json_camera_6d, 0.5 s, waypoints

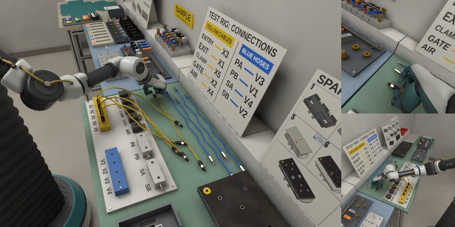R -73 -91 1059, -12 62 78, 88 -29 36, 9, tips 17 30 106, 18 64 108, 7 44 74, -10 40 66, -21 39 59. Base. Camera 1480, 0 -77 -64
{"arm": {"position": [-0.073, -0.091, 1.059], "rotation": [-0.453, -0.731, 0.510, 0.884, -0.294, 0.364], "gripper": 0.009, "thumb": [0.017, 0.030, 0.106], "index": [0.018, 0.064, 0.108], "middle": [0.007, 0.044, 0.074], "ring": [-0.010, 0.040, 0.066], "little": [-0.021, 0.039, 0.059]}, "base": [0.000, 0.000, 0.000]}

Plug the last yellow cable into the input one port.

{"arm": {"position": [-0.070, -0.069, 1.079], "rotation": [-0.433, -0.735, 0.522, 0.895, -0.281, 0.347], "gripper": 0.009, "thumb": [0.017, 0.030, 0.106], "index": [0.018, 0.064, 0.108], "middle": [0.007, 0.044, 0.074], "ring": [-0.010, 0.040, 0.066], "little": [-0.021, 0.039, 0.059]}, "base": [0.000, 0.000, 0.000]}
